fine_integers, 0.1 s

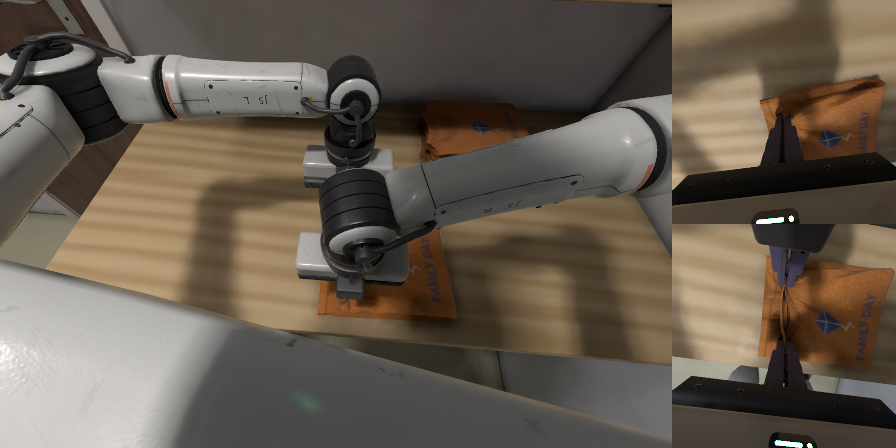R 305 39 828, 10 2 -99, 17 -99 0, 3. L 420 72 830, -11 -2 -99, 17 -98 0, 3. Base. Head 14 57. Camera 137 17 1287, 52 13 -84, 25 -97 0
30521,3883,82792,-31195,-2611,-1643,286,41976,7196,82969,31153,2722,-1721,317,0,0,0,2500,10002

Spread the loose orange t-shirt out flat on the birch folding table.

30568,3699,83192,-31279,-2625,-1670,0,42021,7022,83269,31002,2557,-1669,29,1,2,2,2500,9979
